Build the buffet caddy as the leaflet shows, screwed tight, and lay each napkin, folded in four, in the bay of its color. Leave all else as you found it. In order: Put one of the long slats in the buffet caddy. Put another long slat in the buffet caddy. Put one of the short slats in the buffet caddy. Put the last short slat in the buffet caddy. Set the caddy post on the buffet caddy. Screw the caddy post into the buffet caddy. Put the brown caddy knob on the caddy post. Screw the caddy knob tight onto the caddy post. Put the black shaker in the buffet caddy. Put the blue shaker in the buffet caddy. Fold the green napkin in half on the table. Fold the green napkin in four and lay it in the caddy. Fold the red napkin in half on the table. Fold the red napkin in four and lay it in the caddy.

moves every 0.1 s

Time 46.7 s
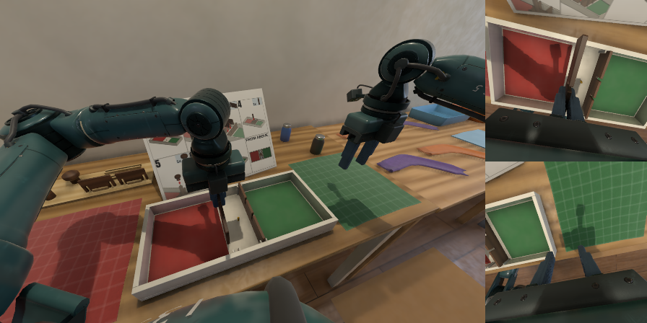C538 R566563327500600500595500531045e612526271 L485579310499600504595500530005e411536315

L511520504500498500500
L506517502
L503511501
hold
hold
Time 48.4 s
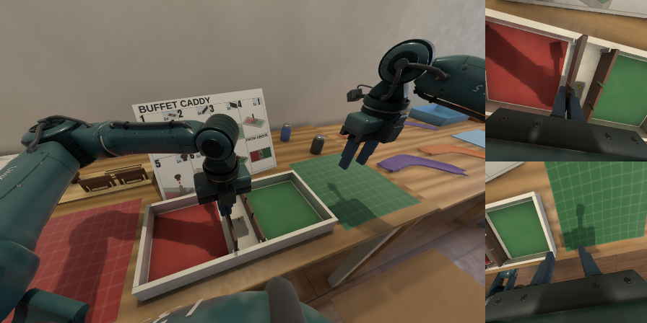C538 R566563327499600500595501531045e612527271 L488588311499600504595500531005e414541316

L500502499
L500503499499500499500
L500503500498500499500
L500503500498500499500
L500504500498500500500
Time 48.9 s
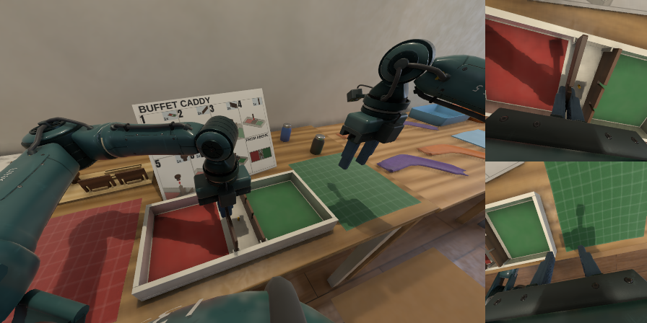C538 R566563327499600500595501531045e612527271 L488589311500600502595499531005e413542316

L500505500498500500500
L500505500
L500504500
L500503500
hold
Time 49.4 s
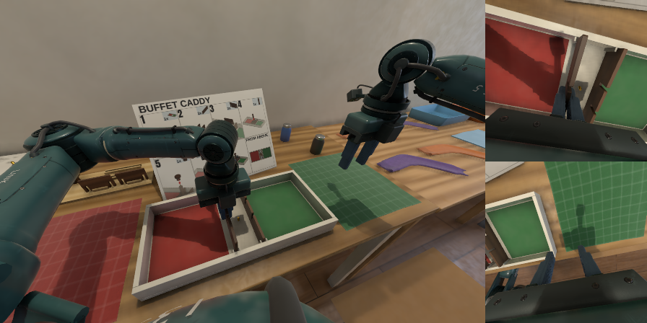C538 R566563327499600500595501531045e612527271 L488591311500600501595500531005e413543316

hold
hold
L500502500
L500504500
L500507500
L500509500
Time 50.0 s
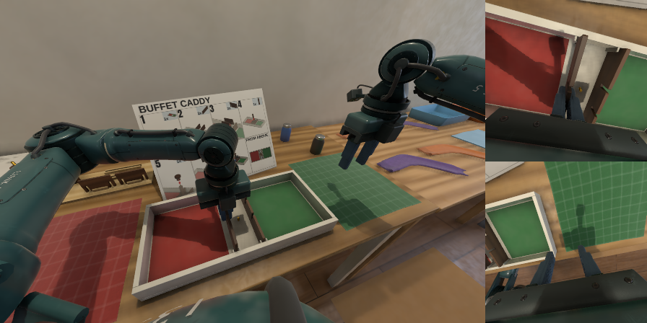C538 R566563327499600500595501531045e612527271 L488593311500600501595500531005e413544316

L500510500
L500509500
L500507500
L500506500
L500506500
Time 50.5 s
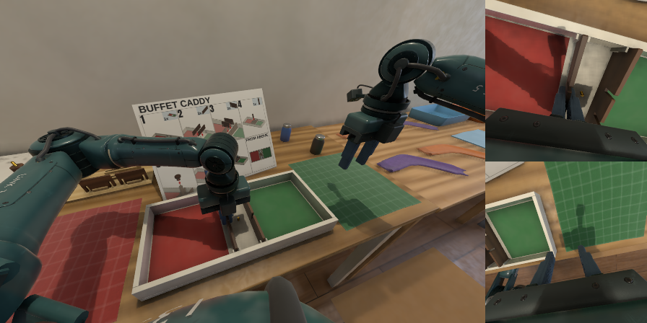C538 R566563327499600500595500531045e612527271 L488597311500600501595500531005e413547316

L500506500
L500507500
L500508500
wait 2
L500506500500500500509
L500503500
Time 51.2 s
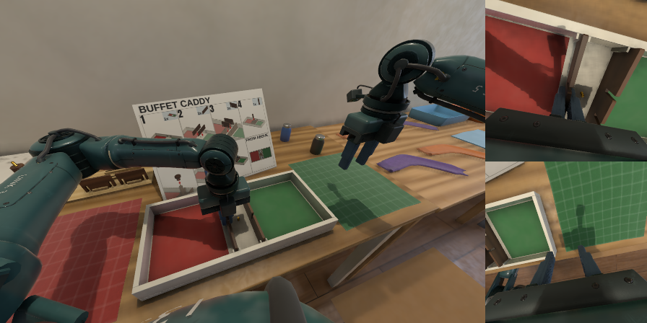C538 R566563327499600500595501531045e612527271 L488598311500600501595500531006e413547316

L500499500500500500509
L500497500
L500497500
L500498500
hold
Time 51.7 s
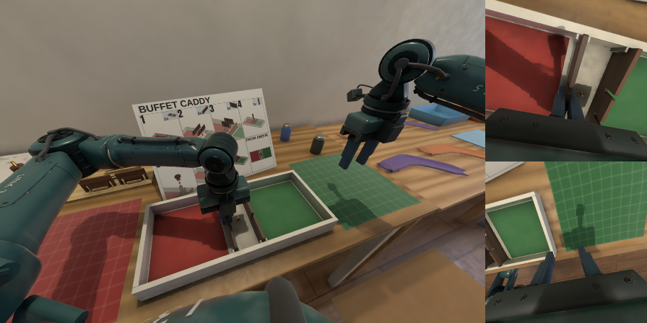C538 R566563327499600500595501531045e612526271 L488597311500600501595500531006e413547316

hold
L500499500
L500498500
L500497500
L500497500
hold
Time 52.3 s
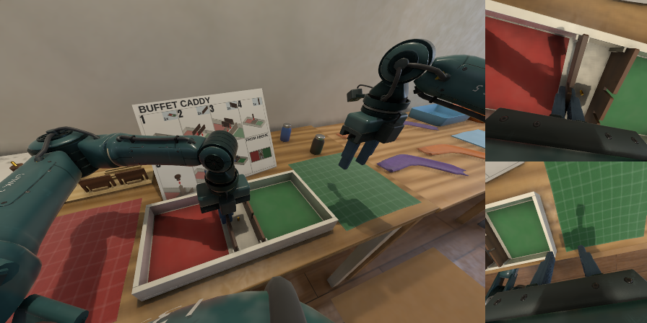C538 R566563327499600500595501531045e612526271 L488596311500600501595500531006e413546316

hold
hold
L500502500
L500504500
L500504500
L500503500
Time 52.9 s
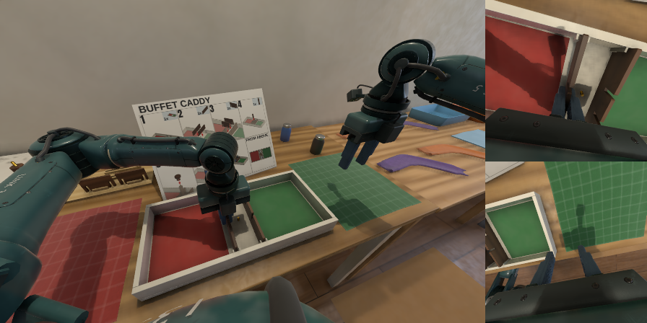C538 R566563327499600500595501531045e612527271 L488597311500600501595500531006e413547316

L500503500
hold
hold
hold
L500499500500500500518
L500498500
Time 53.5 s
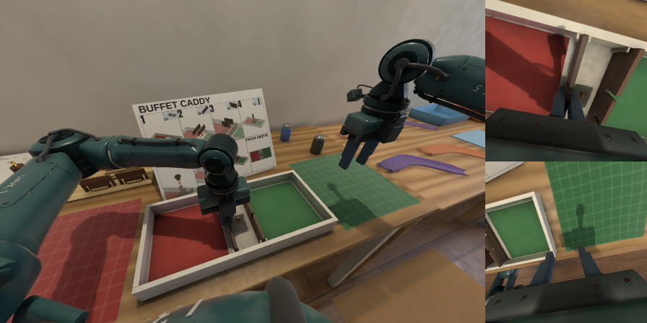C538 R566563327499600500595501531045e612527271 L488598311500600501595500531012e413547316

hold
hold
hold
L501495500e500494501
Re500498500 L501488500
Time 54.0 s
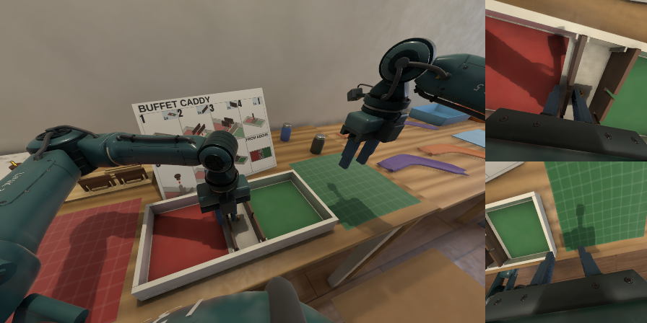C538 R566563327499600500595501531045e612526271 L488596311500600501595500531024e413546316

L500477500
L497469500500501500500
L487468498500507500500
L476469496500513500500
L464476494499517500500
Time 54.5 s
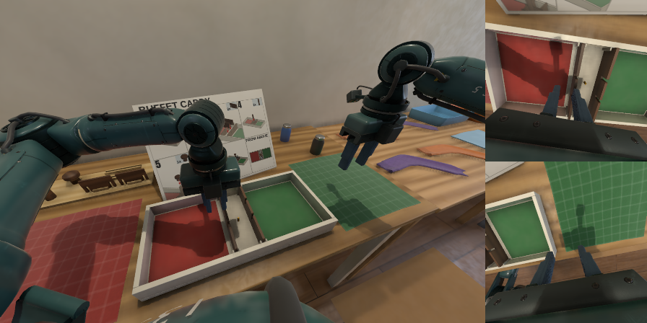C538 R566564327499600500595501531045e612527271 L483582310501600501598499522024e408539314

L458484494499518500500
L455491494500518500500
L455495495500518501500
L456497496500518501500
L455498496500518500500
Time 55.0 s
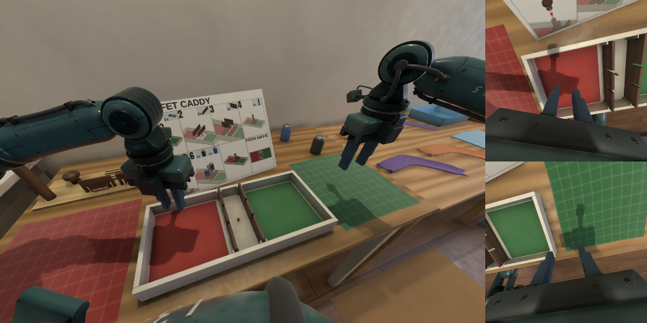C538 R566564327499600500595501531045e612527271 L460577307501600501599499488024e387539298

L454498497500517500500
L454498499500517501500
L455499501500518501500
L456500502500519501500
L457499503500518501500
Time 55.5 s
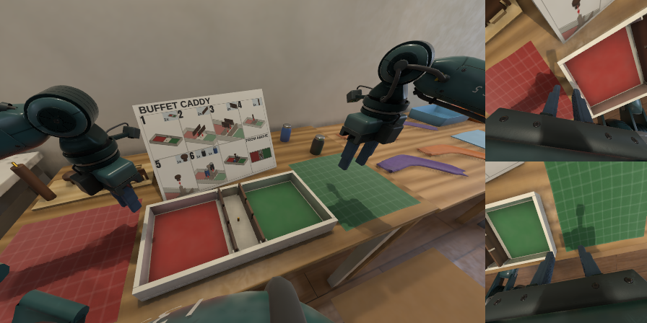C538 R566564327499600500595501531045e613527271 L435576307501600501590499457024e371540273

L458500506500518501500
L457500510500518500500
L456500515500518500500
L456501519500518501500
L457502522500518501500
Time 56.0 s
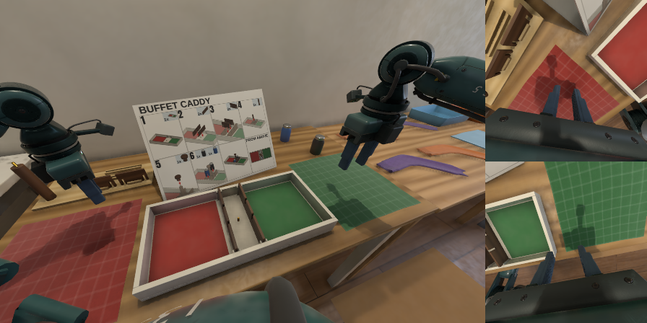C538 R566564327499600500595501531045e613527271 L410577315501600500569499428024e366539257

L458502525500518501500
L459502529500517501500
L462503532501517500500
L466504535501516500500
L468507539501514501500
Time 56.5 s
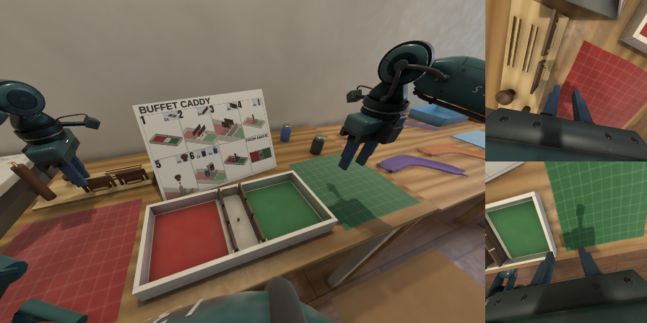C538 R566564327499600500595500531045e613527271 L391578329502600500547499412024e367540260

L470510541500512501500
L478515533500509501500
L488519524501507501500
L495517513
L499513506
